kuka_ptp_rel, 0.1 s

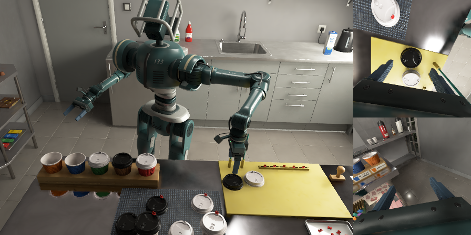R joints -46 34 19 132 12 -22 26, 368 -369 84, 93 0 -38, 0 -100 0, 89. L joints 83 107 -92 105 -90 80 -60, 273 561 129, 0 -1 -100, -85 -53 0, 96. Torso joints 504. Base. Camera 1175 835 898, -72 -45 -52, -54 84 3

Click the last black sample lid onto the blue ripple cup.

R: GRIP(89.4)
L: PTP_REL {A1 -1.13, A2 -0.47, A3 -1.85, A4 -0.91, A5 -0.19, A6 -2.94, A7 -0.46}
